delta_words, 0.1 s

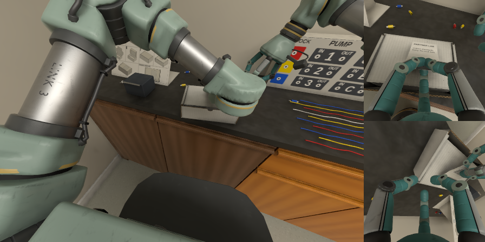R 269 230 444, -34 94 6, -93 -34 15, 29, tips 0 -23 147, 19 11 146, -19 11 146. L 140 261 406, 12 53 84, 84 -50 19, 0, tips 0 7 146, 6 -1 147, -5 -4 145. Base. Head 13 46. Camera 378, 0 72 69, 100 0 0

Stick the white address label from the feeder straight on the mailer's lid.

R right 0 open 1t500500500i500500500m500500500 L down 3 near 2 open 25t500480487i472514476m524516479 B500500500
